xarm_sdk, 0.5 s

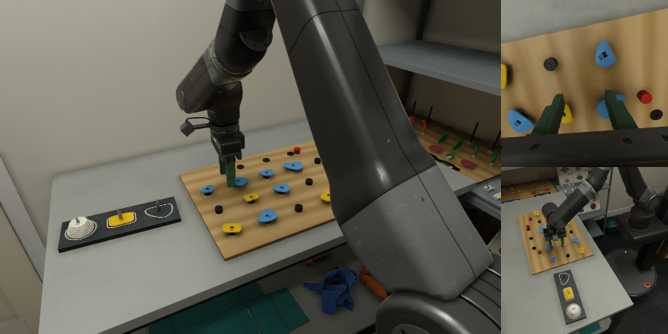R 629 57 77, 0 0 -100, 100 -3 0, 53. Base. Camera -32 250 519, 80 -31 -52, -37 -93 -2
arm.set_servo_cartesian([629.4, 57.4, 77.2, 179.7, -0.2, 88.0])
arm.set_gripper_position(409)
base.move(0.0, 0.0, 0.0)

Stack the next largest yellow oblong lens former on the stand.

arm.set_servo_cartesian([623.8, -64.2, 75.7, 179.7, 0.1, 87.2])
